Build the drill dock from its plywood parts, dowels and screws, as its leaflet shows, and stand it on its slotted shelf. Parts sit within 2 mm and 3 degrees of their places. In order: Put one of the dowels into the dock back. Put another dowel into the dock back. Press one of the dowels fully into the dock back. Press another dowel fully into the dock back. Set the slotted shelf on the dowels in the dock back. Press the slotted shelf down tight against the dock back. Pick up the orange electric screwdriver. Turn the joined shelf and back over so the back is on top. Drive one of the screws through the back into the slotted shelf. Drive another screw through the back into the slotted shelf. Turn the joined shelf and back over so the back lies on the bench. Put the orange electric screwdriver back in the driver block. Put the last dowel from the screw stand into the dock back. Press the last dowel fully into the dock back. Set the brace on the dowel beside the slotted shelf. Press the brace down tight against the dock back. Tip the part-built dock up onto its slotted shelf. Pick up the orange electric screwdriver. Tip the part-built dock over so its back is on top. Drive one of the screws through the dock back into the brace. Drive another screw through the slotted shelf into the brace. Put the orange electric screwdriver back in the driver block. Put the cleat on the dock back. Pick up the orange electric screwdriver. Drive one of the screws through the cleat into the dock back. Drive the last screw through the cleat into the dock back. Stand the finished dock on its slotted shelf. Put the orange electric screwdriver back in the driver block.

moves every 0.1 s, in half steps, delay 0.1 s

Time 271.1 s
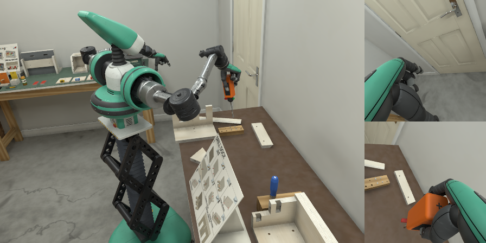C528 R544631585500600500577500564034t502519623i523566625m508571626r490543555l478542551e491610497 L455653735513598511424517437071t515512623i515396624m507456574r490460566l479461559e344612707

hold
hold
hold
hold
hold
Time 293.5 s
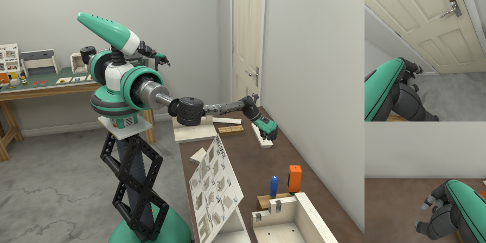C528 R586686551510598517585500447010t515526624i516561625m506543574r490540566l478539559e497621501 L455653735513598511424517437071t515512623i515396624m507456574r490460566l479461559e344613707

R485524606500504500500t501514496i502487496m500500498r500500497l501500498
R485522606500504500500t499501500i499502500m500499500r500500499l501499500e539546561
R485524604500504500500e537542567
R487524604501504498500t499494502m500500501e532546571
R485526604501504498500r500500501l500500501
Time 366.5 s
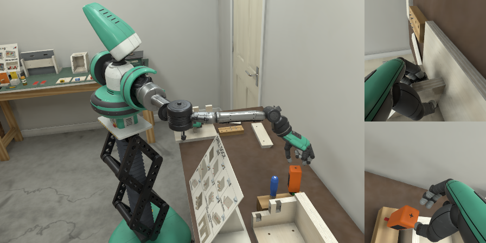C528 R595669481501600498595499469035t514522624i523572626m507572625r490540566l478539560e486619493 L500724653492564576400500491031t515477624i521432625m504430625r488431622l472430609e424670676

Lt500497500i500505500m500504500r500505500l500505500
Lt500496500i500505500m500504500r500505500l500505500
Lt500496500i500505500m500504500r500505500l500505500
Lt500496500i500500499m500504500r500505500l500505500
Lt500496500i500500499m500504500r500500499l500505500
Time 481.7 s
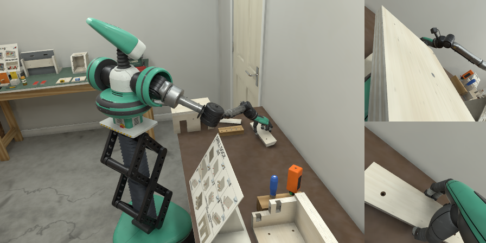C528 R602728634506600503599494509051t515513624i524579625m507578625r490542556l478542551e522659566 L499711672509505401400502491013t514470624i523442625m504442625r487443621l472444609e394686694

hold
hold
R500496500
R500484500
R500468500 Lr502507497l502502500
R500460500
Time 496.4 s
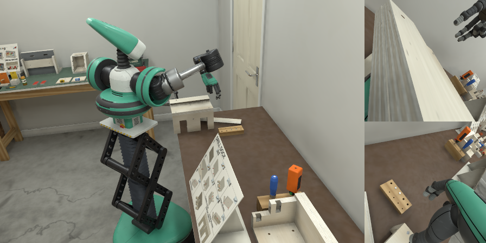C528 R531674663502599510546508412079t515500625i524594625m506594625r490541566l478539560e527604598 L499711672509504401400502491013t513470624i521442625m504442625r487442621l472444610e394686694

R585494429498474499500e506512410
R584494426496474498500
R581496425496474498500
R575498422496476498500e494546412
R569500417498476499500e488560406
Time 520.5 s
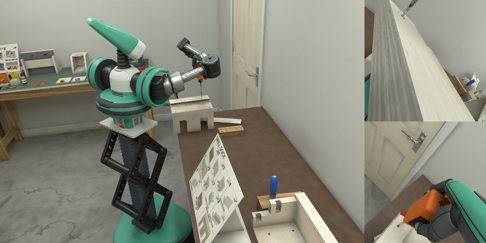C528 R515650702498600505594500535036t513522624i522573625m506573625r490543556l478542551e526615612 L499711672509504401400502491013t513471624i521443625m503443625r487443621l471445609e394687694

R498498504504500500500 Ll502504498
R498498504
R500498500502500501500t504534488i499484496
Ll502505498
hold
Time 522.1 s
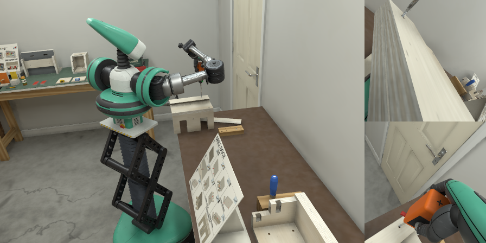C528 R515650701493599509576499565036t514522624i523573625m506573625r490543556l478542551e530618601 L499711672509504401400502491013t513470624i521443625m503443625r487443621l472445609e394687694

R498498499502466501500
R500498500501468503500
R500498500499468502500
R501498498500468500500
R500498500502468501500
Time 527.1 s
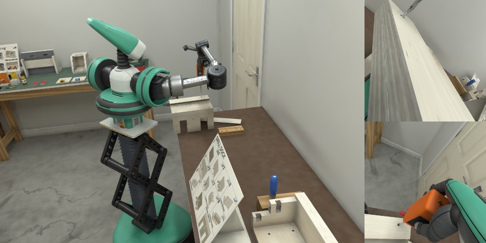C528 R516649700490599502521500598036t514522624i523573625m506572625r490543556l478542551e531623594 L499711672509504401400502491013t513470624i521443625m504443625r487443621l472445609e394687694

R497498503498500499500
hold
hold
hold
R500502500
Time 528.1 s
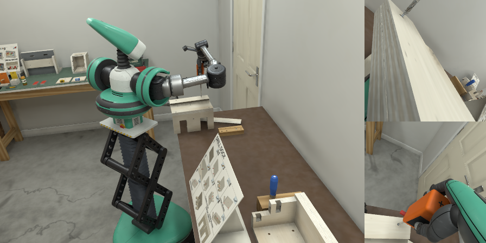C528 R516651702491600499521503598036t514522624i523573625m506572625r490543556l478542551e531623597 L499711672509504401400502491013t513470624i521443625m504443625r487443621l472445609e394687694

R503514503495500502500
R501514503 Ll501505498
R502514501t505534488
R501512498497500501500
R500512496
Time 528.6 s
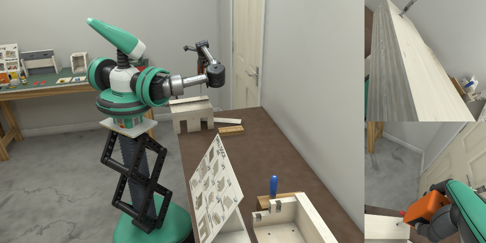C528 R517652704490599497521505598036t513522624i523573625m506573625r490543556l478542551e531623600 L499711673510502401401502490013t513470624i521442625m504442625r487443621l472445609e394687693

hold
hold
hold
Rt506534488
R500512496
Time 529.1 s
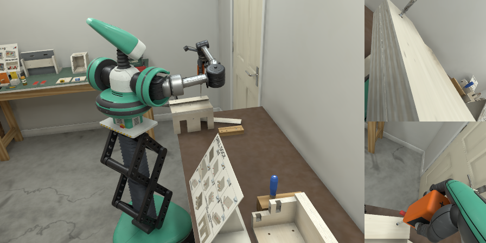C528 R517653704489599497521505598036t513522624i523573625m506573625r490543556l478542551e531623600 L499711672510501401401502490013t513470624i521442625m504442625r487443621l471445609e394687693

hold
hold
hold
hold
R498512495
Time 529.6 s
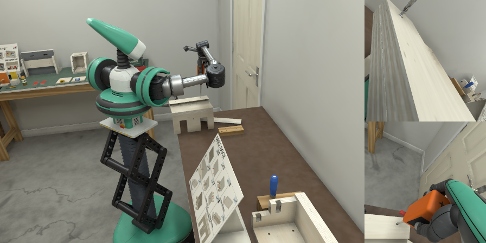C528 R517653704489599497521505598036t514522624i523573625m506573625r490543556l478542551e531623600 L499711672510501401401502490013t513470624i521442625m504442625r487443621l471445609e394687693

hold
hold
hold
R500512496
hold
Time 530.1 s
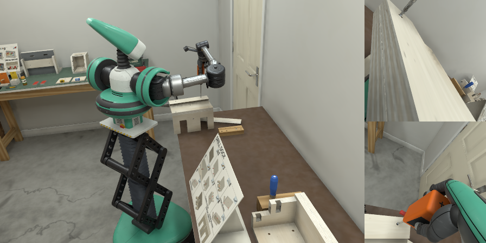C528 R517653704489599497521505598036t514522624i523573625m506573625r490543556l478542551e531623600 L499711672511501401401502490013t513470624i521442625m504442625r487443621l471445609e394687693

Rt507534488
hold
R500512496
hold
hold
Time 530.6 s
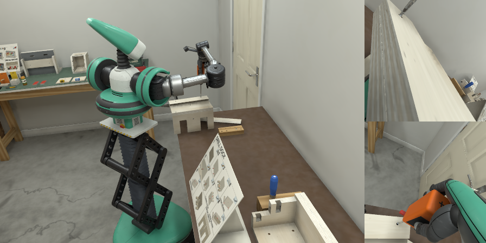C528 R517653704489599497521505598036t515522624i523573625m506572625r490543556l478542551e531623600 L499711672511501401401502490013t513470624i521442625m504442625r487443621l471445609e394687693

R498512495
hold
hold
R500512496
hold
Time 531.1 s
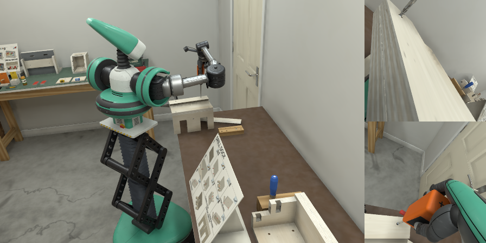C528 R517654704489599497521505598036t515522624i523573625m506572625r490543556l478542551e531623600 L499711672511501401401502489013t513470624i521442625m504442625r487443621l471445609e394687693

hold
hold
R500512496
hold
R498514495
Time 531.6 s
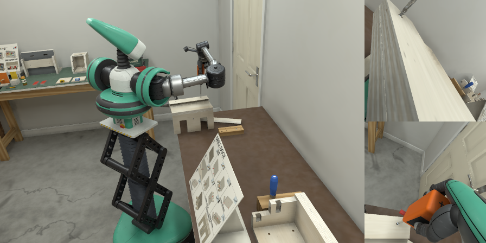C528 R517654704489599497521505598036t515522624i523573625m506572625r490543556l478542551e531624600 L499711672511501401401502489013t513470624i521442625m504442625r487443621l471445609e394687693

hold
hold
hold
hold
hold
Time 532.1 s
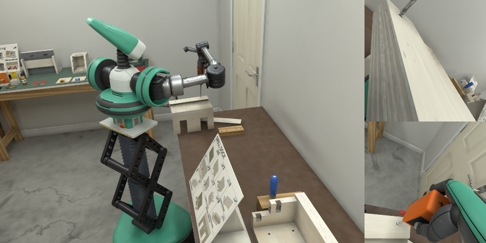C528 R517654704489599497521505598036t515522624i523573625m506572625r490543556l478542551e531624600 L499711673511501401401502489013t513470624i521442625m504442625r487443621l471445609e394687693

hold
R500512496
hold
hold
hold
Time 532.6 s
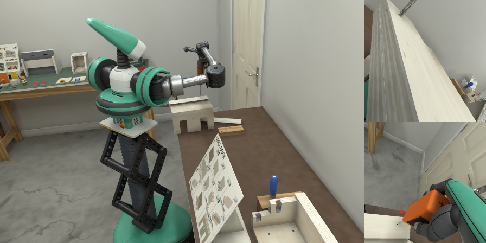C528 R517654704489599497520505598036t515522624i523573625m506572625r490543556l478542551e531624600 L499711672511501401401502489013t513470624i521442625m504442625r487443621l471445609e394687693

R495512498497502497500
R489510499496502494500
R488510501494500493500
R488510501496500494500
hold
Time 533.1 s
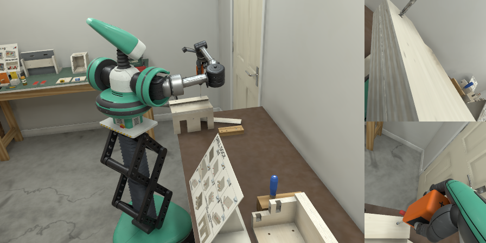C528 R515654705493600495521506598036t515522624i523573625m506572625r490543556l478542551e530623601 L499711672511501401401502489013t513470624i521442625m504442625r487443621l471445609e394687693

R497508497498502499500
hold
R500506496
hold
hold
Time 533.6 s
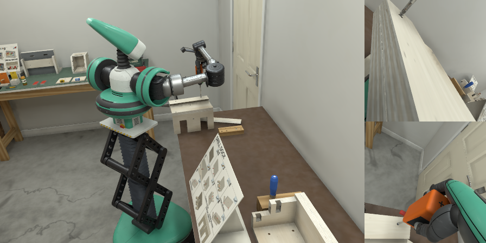C528 R515654705494600495521506598036t515522624i523573625m506572625r490543556l478542551e530622602 L499711672510501401401502490013t513470624i521442625m504442625r487443621l471445609e394687693

hold
hold
R502510496
hold
hold
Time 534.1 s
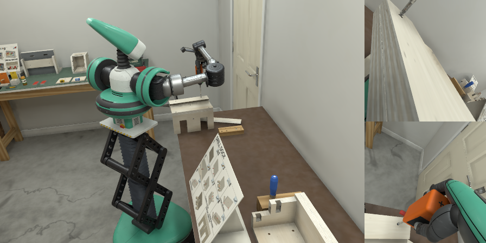C528 R515654705494600495521506598036t515522624i523573625m506572625r490543556l478542551e530622602 L499711672510501401401502490013t513470624i521442625m504442625r487443621l471445609e394687693

hold
Lt503464484l503505498
R500510496
hold
hold
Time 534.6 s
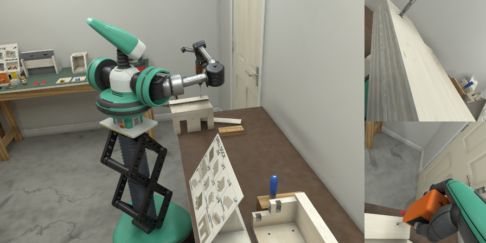C528 R515654705494600495521506598036t515522624i523573625m506572625r490543556l478542551e530622602 L499711672510501401401502490013t513470624i521442625m504442625r487443621l472444609e394687693

hold
R500510496
hold
hold
R500512496
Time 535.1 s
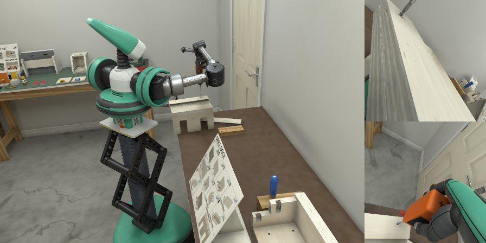C528 R515654705494600495521506598036t515522624i523573625m506572625r490543556l478542551e530622602 L499711672510501401401502490013t513470624i521442625m504442625r487443621l472444609e394687693

hold
Li499517493l501504498
hold
hold
Li498515494
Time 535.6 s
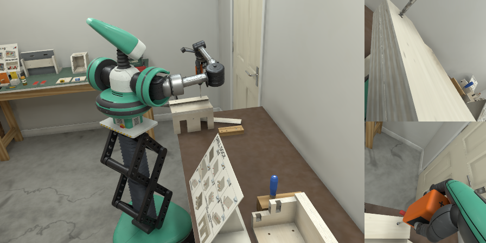C528 R515654705494600495521506598036t515522624i523573625m506572625r490543556l478542551e530623602 L499711672510501401401502490013t514470624i522442625m504442625r487443621l472444608e394687693

R500512496
hold
hold
hold
hold
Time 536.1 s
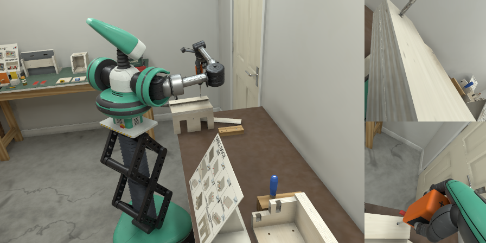C528 R515654705494600495521506598036t515522624i523573625m506573625r490543556l478542551e530623602 L499711672510501401401502490013t514470624i522442625m504442625r487443621l472444608e394687693

R500512496
hold
hold
hold
hold
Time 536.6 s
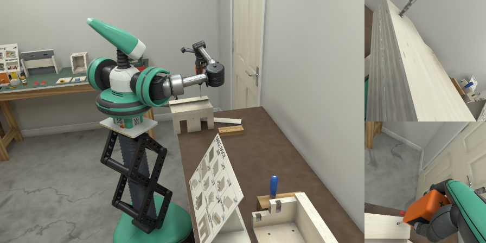C528 R515655705494600495521506598036t515522624i523573625m506573625r490543556l478542551e530623602 L499711672510501401401502490013t514470624i522442625m504442625r487443621l472444608e394687693

R500512496
hold
hold
hold
hold
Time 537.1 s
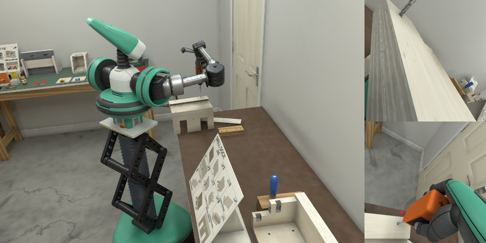C528 R514655705494600495521506598036t515522624i523573625m506573625r490543556l478542551e530623602 L499711672510501401401502490013t514470624i522442625m504442625r487443621l472444608e394687693

hold
hold
hold
hold
R502512496
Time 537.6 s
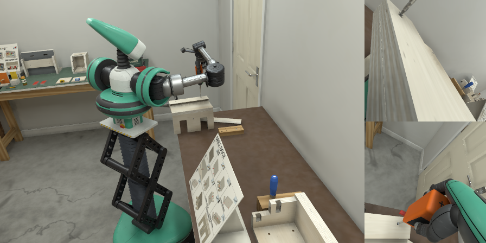C528 R514655705494600495521506598036t515522624i523573625m506573625r490543556l478542551e530623602 L499711672510501401401502490013t514470624i522442625m504442625r487443621l472444608e394687693

hold
hold
hold
hold
hold
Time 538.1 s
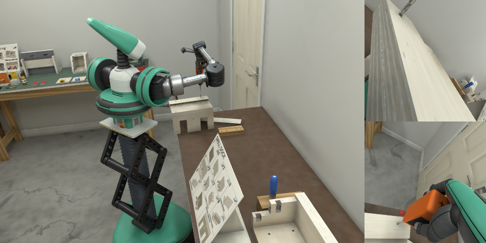C528 R515655705494600495521506598036t515522624i523573625m506573625r490543556l478542551e530623602 L499711672510501401401502490013t514470624i522442625m504442625r487443621l472444608e394687693

hold
Rt507535487i499485497
hold
hold
hold
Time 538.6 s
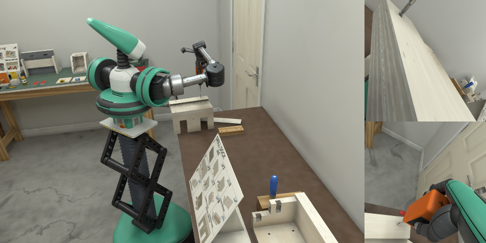C528 R515655705494600495521506598036t515522624i524573625m506573625r490543556l478542551e530623602 L499711672510501401401502490013t514470624i522442625m504442625r487443621l472444608e394687693

R500512496
hold
R500514496
hold
R500514496
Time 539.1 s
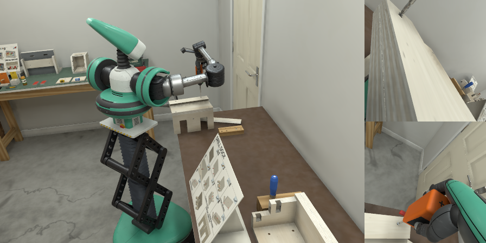C528 R515655705494600495521506598036t515522624i524573625m506573625r490543556l478542551e530623602 L499712672510501401401502490013t514470624i522442625m504442625r487443621l472444608e394687693

Lt503464484i498516493l501503499
hold
R500514496
hold
hold
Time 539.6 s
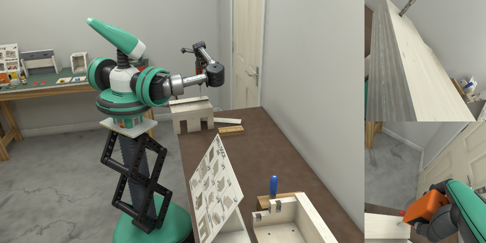C528 R515655705494600495521506598036t515522624i524573625m506573625r490543556l478542551e530623602 L499712673510500401401502490013t514470624i522442625m504442625r487443621l472444608e394687693

hold
R500514496
hold
hold
hold
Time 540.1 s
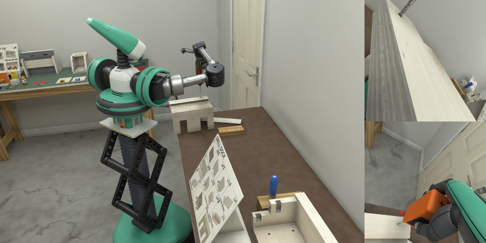C528 R514655705494600495521506598036t515522624i524573625m506573625r490543556l478542551e530623602 L499712673511500401401502489013t514470624i522442625m504442625r487443621l472444608e394687693

R500514496
hold
hold
hold
R501514494t509535487
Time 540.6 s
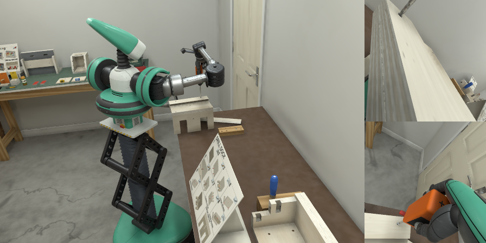C528 R514655705494600495521506598036t514522624i524573625m506573625r490543556l478542551e530623602 L499712673511500401401502489013t514470624i522442625m504442625r487443621l472444608e394687693

hold
R500514496
hold
R500516496
hold
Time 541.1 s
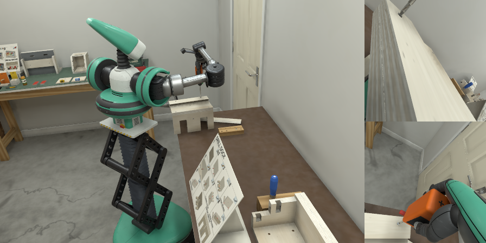C528 R514656705494600495520506598036t516522624i524573625m506573625r490543556l478542551e530623602 L499712673511500401401502489013t514470624i522442625m504442625r487443621l472444608e394687693

Lr501506497l500503499
hold
hold
hold
hold
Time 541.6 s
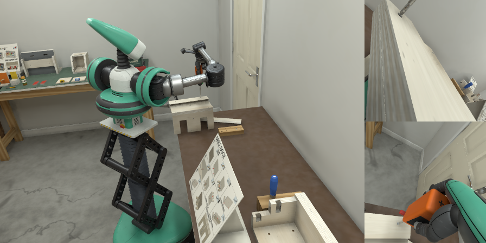C528 R514656705494600495520506598036t516522624i524573625m506573625r490543556l478542551e530623602 L499712673511500401401502489013t514470624i522442625m504442625r487443621l472444609e394687693

hold
hold
hold
hold
hold
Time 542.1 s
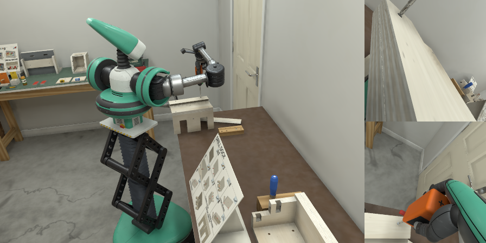C528 R514656705494600495520506598036t516522624i524573625m506573625r490543556l478542551e530623602 L499712673511500401401502489013t514470624i522442625m504442625r487443621l472444609e394687693

hold
hold
hold
Rt506534487
hold
